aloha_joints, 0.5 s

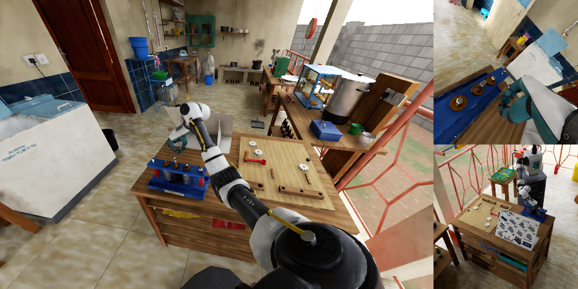R joints 53 19 76 49 -104 -47, 608 -278 968, 2 1 -100, 55 84 2, 8, tips 15 34 124, 23 55 125, 6 59 125, -10 44 56, -22 42 50. Torso joints 319. Base. Head -40 36. Camera 87 -61 1432, 59 -52 -62, -64 -76 3
[0.933, 0.328, 1.328, 0.855, -1.812, -0.827, 0.09, 0.015, 0.034, 0.124, 0.023, 0.055, 0.125, 0.006, 0.059, 0.125, -0.010, 0.044, 0.056, -0.022, 0.042, 0.050, 0.319, 0.000, 0.000, 0.000, -0.700, 0.620]

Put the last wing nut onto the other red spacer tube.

[1.093, 0.076, 1.116, 0.673, -1.812, -0.936, 0.00, 0.014, 0.046, 0.120, 0.022, 0.051, 0.124, 0.006, 0.052, 0.122, -0.010, 0.044, 0.056, -0.022, 0.042, 0.050, 0.320, 0.000, 0.000, 0.000, -0.700, 0.620]
